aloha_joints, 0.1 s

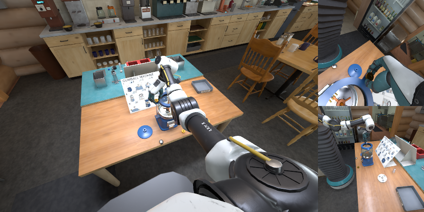R joints 56 12 48 45 -112 -94, 564 -252 287, 0 0 -100, -14 99 0, 18, tips 17 31 124, 24 63 125, 6 65 125, -10 42 56, -22 42 51. Torso joints 458. Base. Head -25 48. Camera 63 -38 839, 61 -28 -74, -42 -91 0
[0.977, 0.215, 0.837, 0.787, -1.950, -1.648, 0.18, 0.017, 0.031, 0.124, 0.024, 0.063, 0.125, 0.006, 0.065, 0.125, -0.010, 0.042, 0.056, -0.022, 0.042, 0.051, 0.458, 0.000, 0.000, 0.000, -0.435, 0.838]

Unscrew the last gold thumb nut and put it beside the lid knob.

[0.975, 0.213, 0.841, 0.789, -1.941, -1.630, 0.05, 0.017, 0.030, 0.124, 0.024, 0.064, 0.125, 0.006, 0.066, 0.125, -0.010, 0.041, 0.056, -0.021, 0.042, 0.051, 0.458, 0.000, 0.000, 0.000, -0.432, 0.839]
